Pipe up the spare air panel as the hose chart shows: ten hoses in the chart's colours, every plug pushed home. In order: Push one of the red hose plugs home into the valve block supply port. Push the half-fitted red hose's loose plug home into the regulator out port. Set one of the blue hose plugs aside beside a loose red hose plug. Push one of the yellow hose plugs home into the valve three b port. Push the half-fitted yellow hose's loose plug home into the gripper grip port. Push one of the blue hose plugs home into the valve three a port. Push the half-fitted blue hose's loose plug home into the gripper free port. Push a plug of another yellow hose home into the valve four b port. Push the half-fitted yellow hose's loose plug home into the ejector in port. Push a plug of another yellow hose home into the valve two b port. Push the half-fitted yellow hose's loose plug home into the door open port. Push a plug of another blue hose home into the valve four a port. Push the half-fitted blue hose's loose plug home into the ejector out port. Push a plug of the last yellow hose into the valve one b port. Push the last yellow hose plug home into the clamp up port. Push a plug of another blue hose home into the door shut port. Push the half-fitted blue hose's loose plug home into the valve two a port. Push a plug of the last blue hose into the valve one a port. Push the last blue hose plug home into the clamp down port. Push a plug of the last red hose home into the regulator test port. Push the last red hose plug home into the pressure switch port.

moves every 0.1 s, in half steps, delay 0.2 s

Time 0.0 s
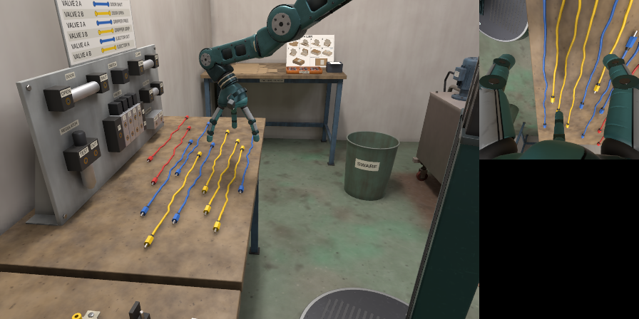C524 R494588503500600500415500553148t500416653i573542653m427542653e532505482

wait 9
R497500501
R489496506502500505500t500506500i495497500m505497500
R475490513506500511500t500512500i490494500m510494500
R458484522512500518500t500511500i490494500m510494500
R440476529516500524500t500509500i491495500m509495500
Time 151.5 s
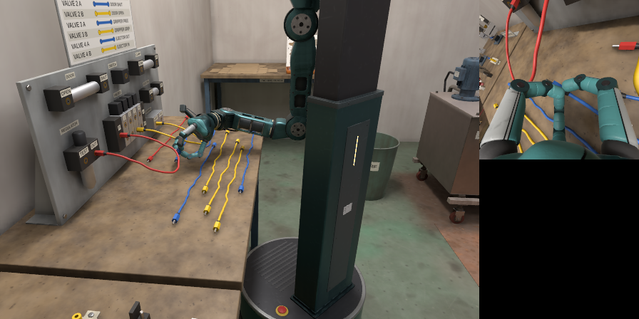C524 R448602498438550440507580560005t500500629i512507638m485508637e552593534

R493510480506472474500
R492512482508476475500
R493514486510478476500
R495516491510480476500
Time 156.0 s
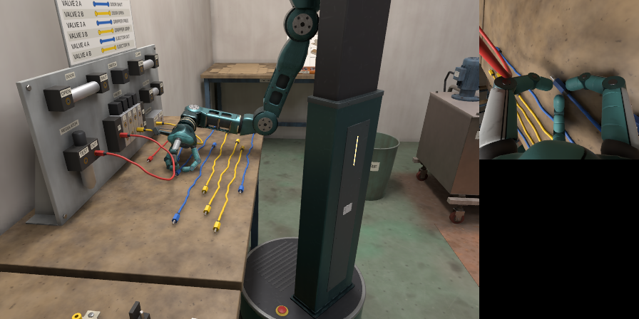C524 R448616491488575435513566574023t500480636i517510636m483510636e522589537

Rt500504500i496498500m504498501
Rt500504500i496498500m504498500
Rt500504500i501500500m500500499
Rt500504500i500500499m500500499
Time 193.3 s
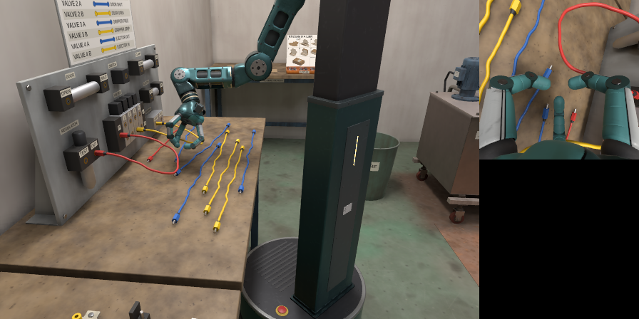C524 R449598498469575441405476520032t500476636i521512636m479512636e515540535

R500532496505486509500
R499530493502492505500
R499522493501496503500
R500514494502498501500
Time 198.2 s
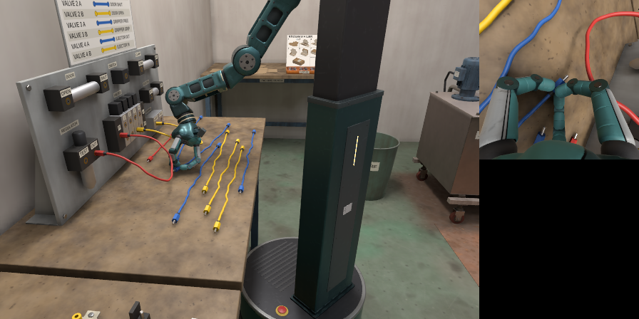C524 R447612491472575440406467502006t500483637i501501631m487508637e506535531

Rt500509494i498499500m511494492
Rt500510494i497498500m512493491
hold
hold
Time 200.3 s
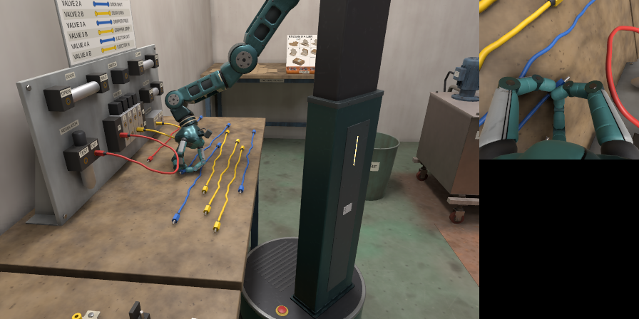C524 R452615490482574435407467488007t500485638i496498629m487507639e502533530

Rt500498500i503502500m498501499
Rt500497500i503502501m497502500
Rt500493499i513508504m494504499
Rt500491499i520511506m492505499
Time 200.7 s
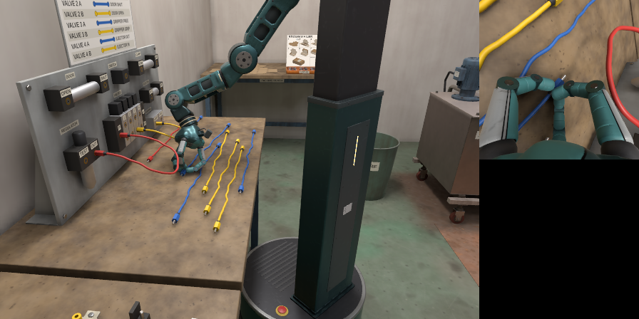C524 R452615490482574435406467488008t500483638i498499629m486508639e502533530

Rt500495499i518511506m495503499
Rt500499499i513507504m498501499
Ri508505502
Ri506504502
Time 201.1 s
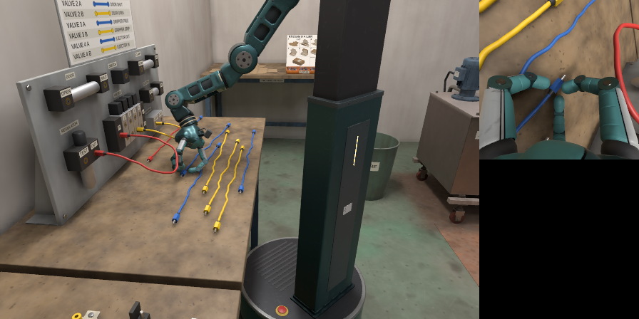C524 R452615490482574435407467488028t500475637i514508634m479512637e503533530

Rt500501500
hold
hold
hold
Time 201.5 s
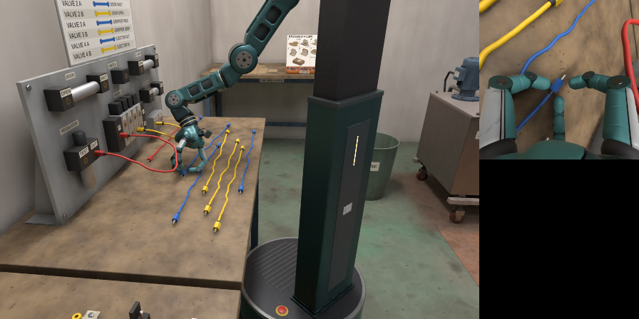C524 R452615490482574435407467488034t500476636i523513637m479512637e503533530

hold
Ri499500501
Ri499499500
hold
Ri498499500
R500500500500502500500i498499500
R499502502503508499500
R499504502503508499500t500499500i499500499
R500508500500504500500
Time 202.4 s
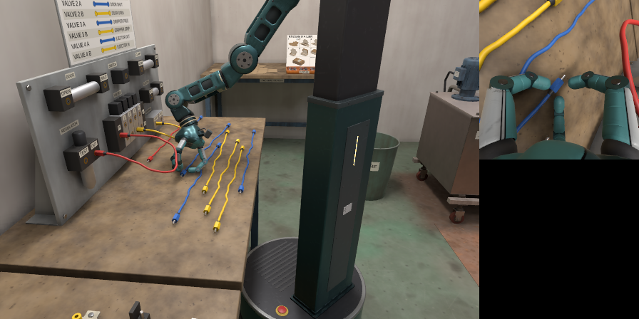C524 R452615490481574436406467489032t500476636i521512637m479512637e503533530

R500508500
R500508500500502500500
hold
hold
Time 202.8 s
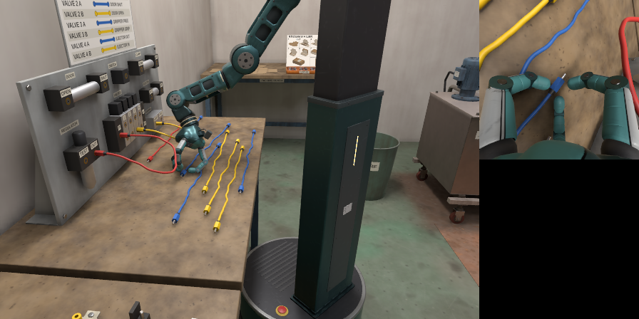C524 R452616490480575437406467491032t500476636i520512636m479512636e504533530

Ri497498501
hold
Ri497498501
Ri497498501
Ri497498501
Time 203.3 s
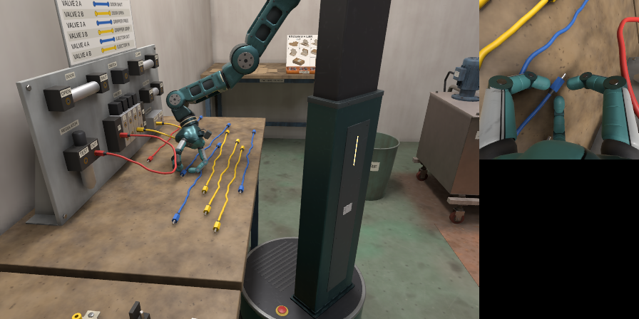C524 R452616490480575437406467492030t500475636i519511637m479512636e504534530

Ri497498501
hold
hold
hold
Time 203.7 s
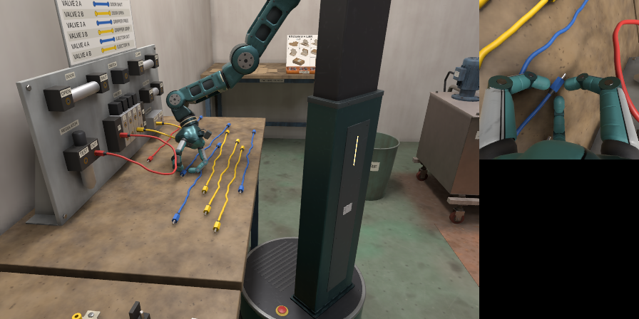C524 R452616490480575437406467492027t500475636i515508638m479512636e504534530

Rt500506500i493496498m504498500
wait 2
Rt500504500i495497499m504498500
Rt500504501i495497500
Rt500499501i499500500m504498501
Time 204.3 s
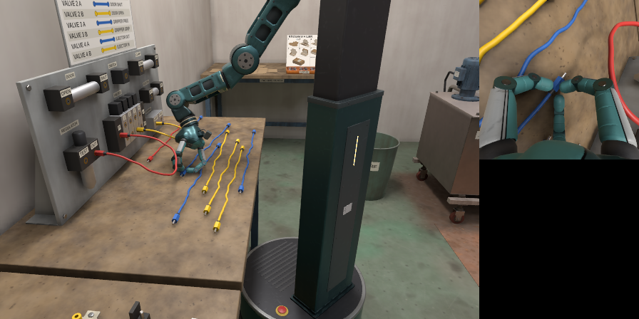C524 R452616490479575437406467492016t500481636i508505637m483510636e504534530

Rm504498501
Rt500498499m504498500
Rm505497500
Rt500504499i497499499m503498498
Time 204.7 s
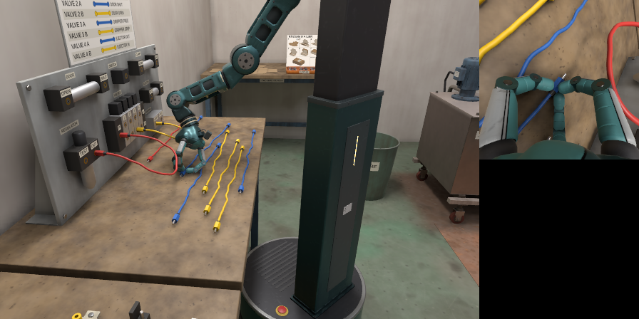C524 R452616490479575437406467492012t500481637i507504636m486508637e504534530

Rt500505498i495497497m505497496
Rt500505498
Rt500505497i494497496m505497495
Rt500506497i494496496m506496495
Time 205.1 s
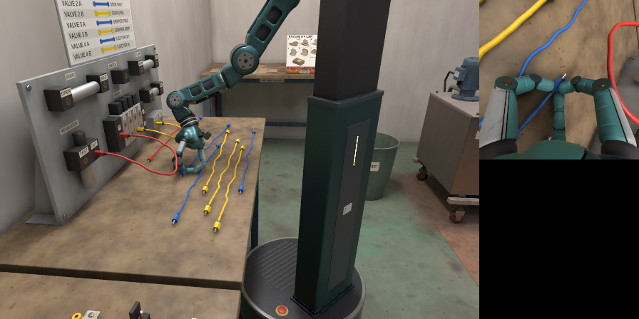C524 R452616490479575437406467492010t500482637i507504636m488507638e504534530

Rm507496494
Rt500507497i494496497m508495494
R503500499t500507496i493496496m509495493
R503490499
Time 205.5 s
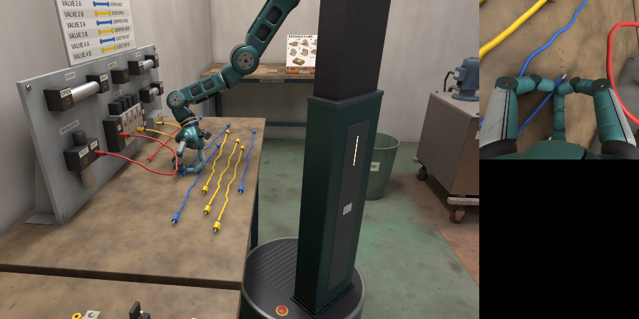C524 R452616490479575437406467492009t500483637i505503634m487507638e504534530

R501480498t500509495i493496496m511494492
R500472500t500507495i495497498m509495493
R502470501
R502472501t500508495i499499501
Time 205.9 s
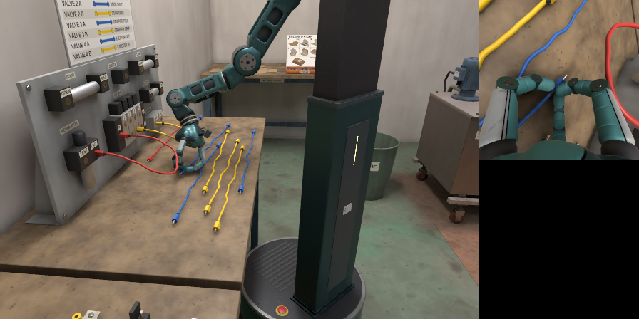C524 R452614490479575437406467492006t500483638i502501632m487507638e506535530

R500482500i500500502
R498492499
Ri500500502m510494493
Rt500509495i499499502m511493492
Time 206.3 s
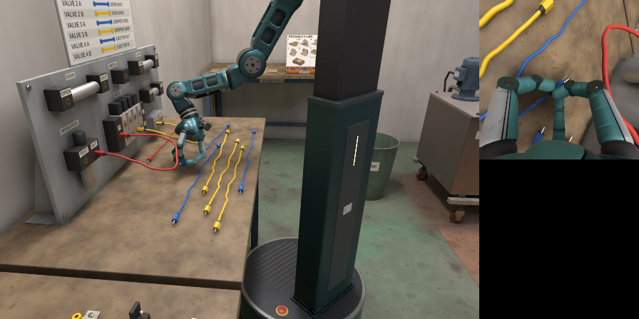C524 R452608490479575437406467492006t500484637i498499629m487507638e509537531

Rt500509494i498499501m512493491
Rt500510493i498499500m513492490
Rt500510493
Rt500509494i500500502m512493491
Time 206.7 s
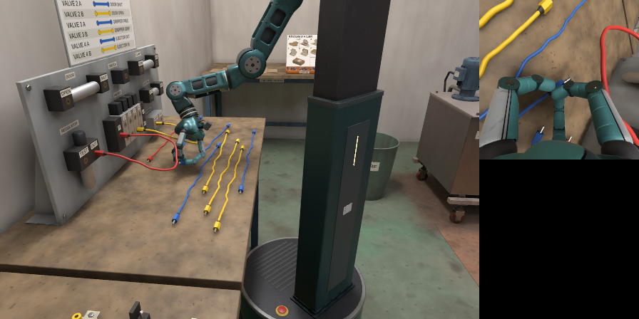C524 R452608490479575437406467492006t500484638i496498629m487507638e509537531

Rt500508495i501501503m511494492
R500504500m511494493
R500512500498498499500
R501522498498496499500
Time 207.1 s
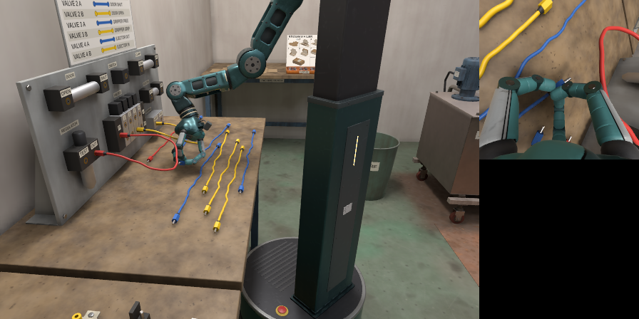C524 R452608490479575437406467492007t500485638i495497629m488507638e509537531

R502528496500494500500
R503526497
R503518499500498500500
R502512501500498500500
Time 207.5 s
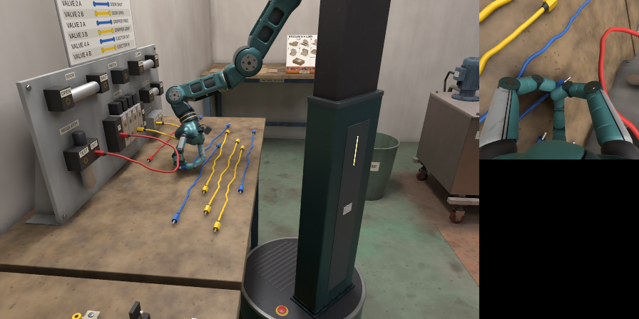C524 R452613489481574436406467490007t500484638i495497629m488507639e506535530

hold
hold
R502502501
hold
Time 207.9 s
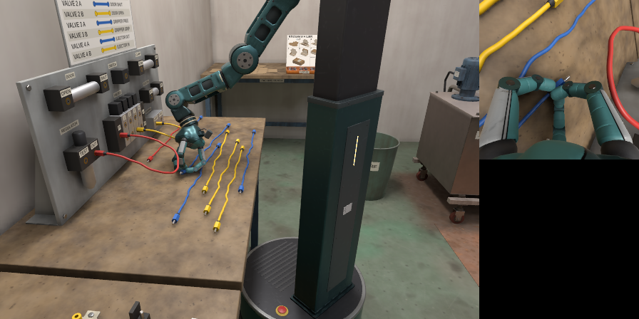C524 R452615489482574436406467488007t500484638i496497629m488507639e503533530

Rt500508495m509495493
Rt500503498i500500501m504498497
Rt500499500i501500500m499500500
hold
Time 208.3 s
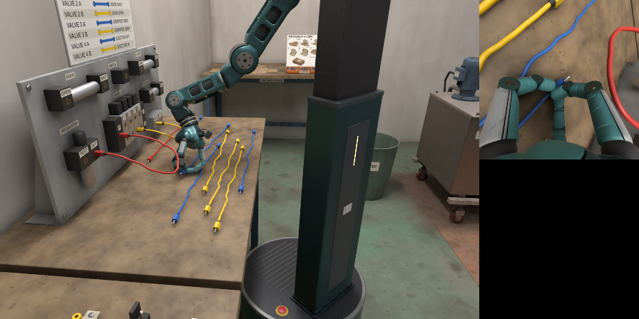C524 R453616489482574436406467488007t500484639i496498629m488507639e503533530

Rt500498500i502501500m498501500
Rt500497499i503502500m498501499
Rt500495499i505503501m496502499
Rt500492499i517510505m493504499
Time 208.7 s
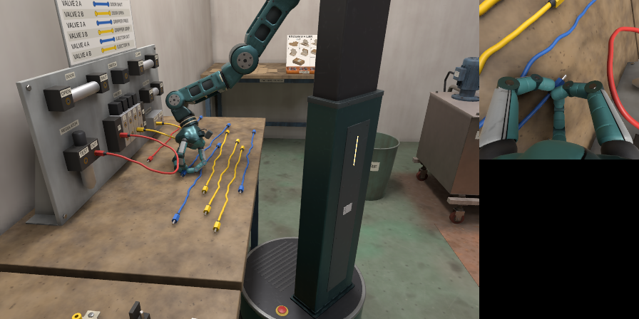C524 R453616489482574436406467488008t500483639i496498629m487508639e503533530

Rt500492500i520512506m493504499
Rt500496499i518510505m495503498
Rt500500499i511506503
Ri507504502
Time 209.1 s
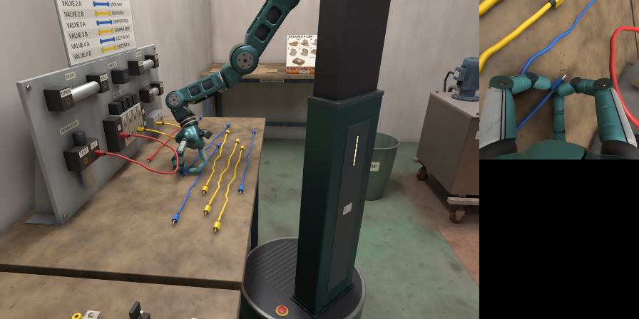C524 R453616489482574436406467488022t500475638i510506633m481511638e503533530

R500500500t500501499i505503502
Rt500501499
hold
hold
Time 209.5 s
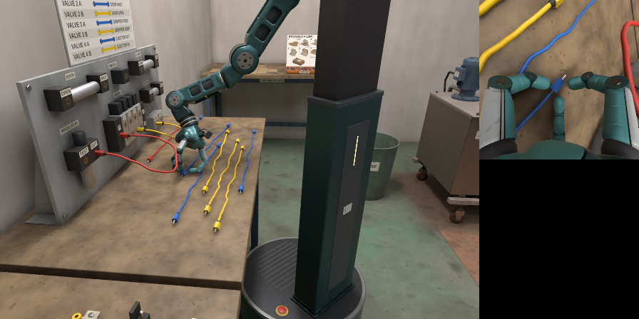C524 R453616489482574436406467488033t500475636i521512636m479512636e503533530

R500500500500492500500
R500500500500486500500
R501504498500490500500t500500501m501500500
R500508500i499500500
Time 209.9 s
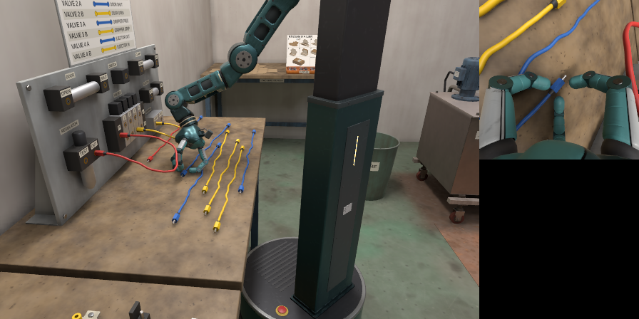C524 R453616489484574435407467485034t500476636i523513637m478512636e502533530

R502508501502498501500
Ri499499500m500500501
Ri499499499
R500508500
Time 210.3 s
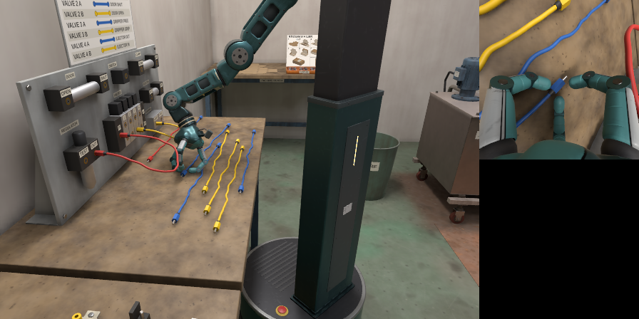C524 R453616489486575435408467481032t500477636i523513637m479512636e499530529

Rt500498501
hold
Ri497498501
hold
Ri497498501
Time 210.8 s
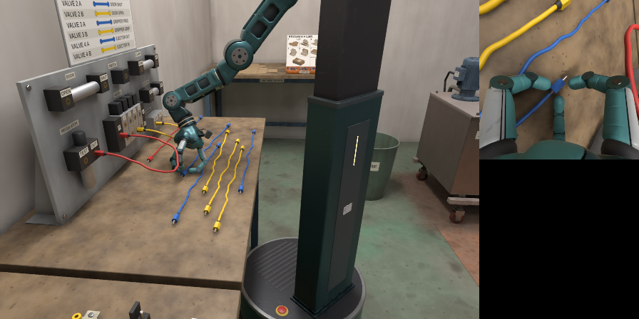C524 R453616489486575436407467481032t500477636i522512636m480512636e499530529

Ri497498501
Ri497498501
Ri497498501
hold
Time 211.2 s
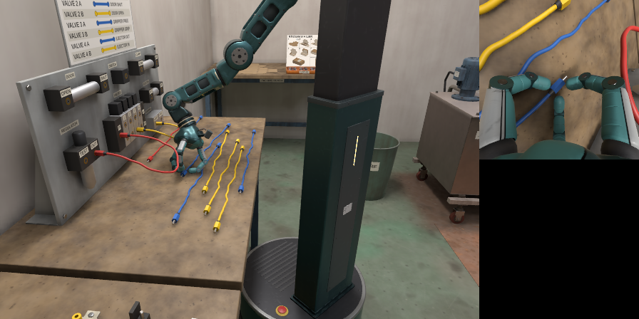C524 R453616489486575436407467481029t500476636i518510638m480512636e499530529

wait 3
Rt500503504i497498501m503498501
hold
Ri497498501
Ri497498501m501499501
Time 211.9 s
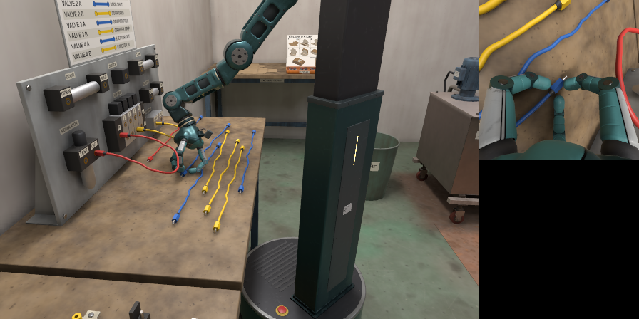C524 R453616489487575436407467481025t500477638i514508639m481511637e499530529

Rt500500501i497498501m500500502
Rt500499501i497498501
Ri497498501m500501502
hold
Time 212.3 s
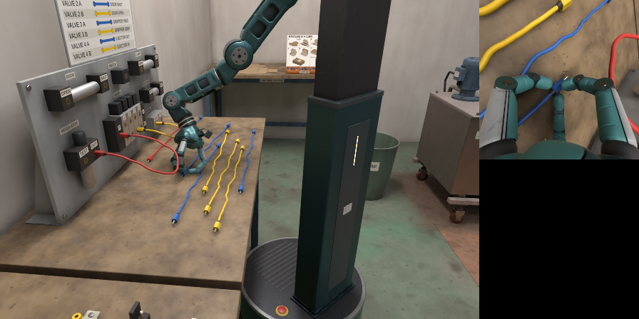C524 R453616489487575436407468481019t500479640i510506641m483510638e498530529

Rt500500501i496498500m500500501
Rt500501502m501499501
Ri496498500
Rt500501502m502499500
Rt500508496i495497496m506497497
Rt500511495m508495497
Rt500510496i495497496
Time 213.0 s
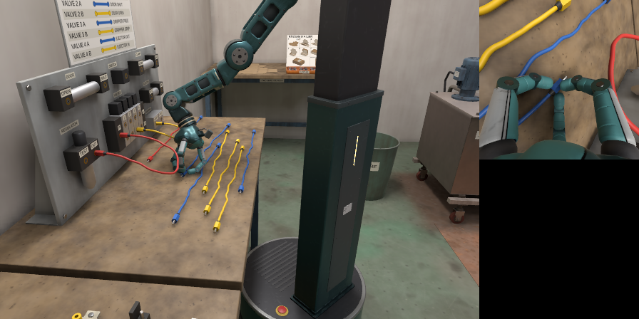C524 R453616489487575435408467481016t500480641i509505641m484509640e499530529

Rt500504496i493496495m504498496
Rt500505495i490494493m507496494
Rt500507494i489494492m509495492
hold
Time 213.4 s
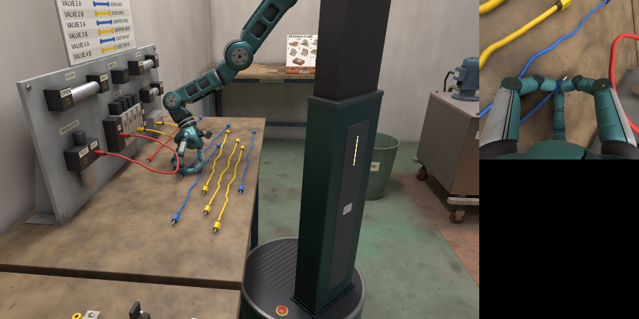C524 R453616489486575435408466481011t500485640i509505639m487508639e499530529

Rt500508494i489494494m510495492
Rm511494492
hold
Rt500509494i492496497m511494491
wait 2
R502498501
R502488501
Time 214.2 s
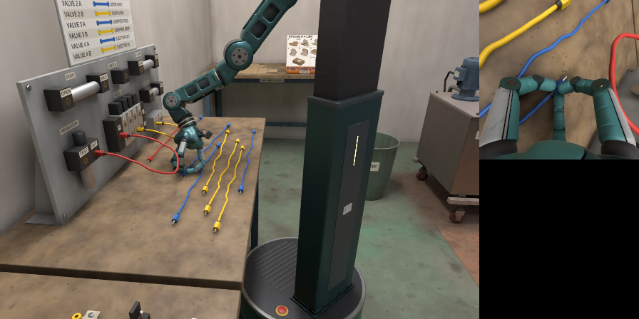C524 R453616489486575435408466481009t500485639i506503636m486508639e499530529

R502478501t500509493i494497498m511493490
R502470501t500507494i496498499m509494492
R502470501m509494492
R500476500m509494492
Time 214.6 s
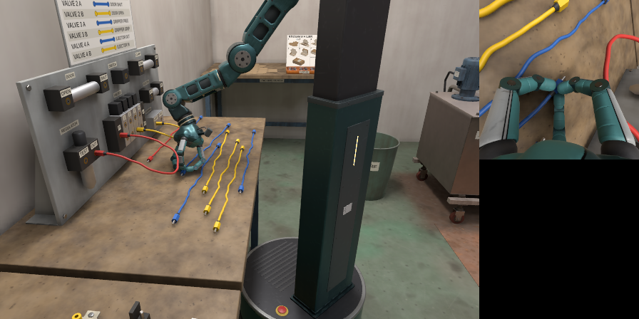C524 R453614489486575435408467481008t500485639i505503637m486508639e502533529

R498488499m509494491
hold
R500500500498500499500
Rm509493492
